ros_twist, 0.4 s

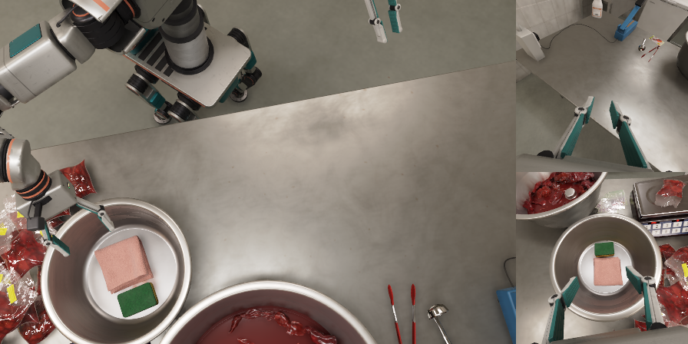R 366 -724 242, 48 -23 -85, -44 -90 0, 101. L 686 95 301, 64 -22 -74, -33 -94 0, 36. Camera 748 -588 1219, -14 21 -97, 83 55 0

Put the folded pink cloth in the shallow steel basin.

finished: true
